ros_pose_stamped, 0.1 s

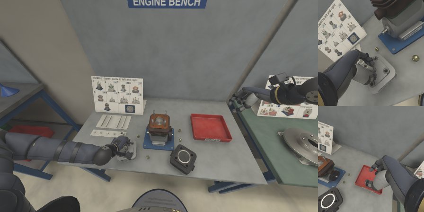R 479 -290 370, 0 39 -92, 100 0 0, 17, tips 15 24 124, 15 69 125, 7 44 74, -10 40 66, -21 39 59. L 382 230 60, 4 -2 -100, -100 4 -4, 29, tips 15 -26 124, 24 -69 125, 7 -71 125, -10 -42 58, -22 -41 52. Base. Head 5 46. Camera 131 7 705, 70 6 -72, 8 -100 0
right_pose: {position: {x: 0.4793, y: -0.2899, z: 0.3704}, orientation: {x: -0.693, y: -0.692, z: -0.142, w: 0.143}}
right_gripper: {position: 0.0173}
right_thumb: {thumb_x: 0.0152, thumb_y: 0.0244, thumb_z: 0.1242}
right_index: {index_x: 0.0153, index_y: 0.0694, index_z: 0.1252}
right_middle: {middle_x: 0.0066, middle_y: 0.0439, middle_z: 0.0743}
right_ring: {ring_x: -0.0100, ring_y: 0.0401, ring_z: 0.0659}
right_little: {little_x: -0.0215, little_y: 0.0394, little_z: 0.0594}
left_pose: {position: {x: 0.3815, y: 0.2295, z: 0.0598}, orientation: {x: -0.694, y: 0.720, z: -0.022, w: 0.009}}
left_gripper: {position: 0.0292}
left_thumb: {thumb_x: 0.0150, thumb_y: -0.0255, thumb_z: 0.1239}
left_index: {index_x: 0.0242, index_y: -0.0686, index_z: 0.1247}
left_middle: {middle_x: 0.0072, middle_y: -0.0710, middle_z: 0.1251}
left_ring: {ring_x: -0.0099, ring_y: -0.0419, ring_z: 0.0576}
left_little: {little_x: -0.0216, little_y: -0.0406, little_z: 0.0524}
base: {forward: 0.0000, left: 0.0000, turn_left: 0.000}
head: {pan: 0.083, tilt: 0.798}

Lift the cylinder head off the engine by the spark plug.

right_pose: {position: {x: 0.4794, y: -0.2901, z: 0.3706}, orientation: {x: -0.694, y: -0.692, z: -0.141, w: 0.143}}
right_gripper: {position: 0.0169}
right_thumb: {thumb_x: 0.0149, thumb_y: 0.0238, thumb_z: 0.1240}
right_index: {index_x: 0.0150, index_y: 0.0695, index_z: 0.1252}
right_middle: {middle_x: 0.0066, middle_y: 0.0437, middle_z: 0.0738}
right_ring: {ring_x: -0.0100, ring_y: 0.0401, ring_z: 0.0658}
right_little: {little_x: -0.0214, little_y: 0.0390, little_z: 0.0595}
left_pose: {position: {x: 0.3813, y: 0.2305, z: 0.0915}, orientation: {x: -0.694, y: 0.720, z: -0.022, w: 0.008}}
left_gripper: {position: 0.0352}
left_thumb: {thumb_x: 0.0151, thumb_y: -0.0214, thumb_z: 0.1238}
left_index: {index_x: 0.0242, index_y: -0.0719, index_z: 0.1247}
left_middle: {middle_x: 0.0066, middle_y: -0.0730, middle_z: 0.1250}
left_ring: {ring_x: -0.0099, ring_y: -0.0412, ring_z: 0.0630}
left_little: {little_x: -0.0218, little_y: -0.0392, little_z: 0.0577}
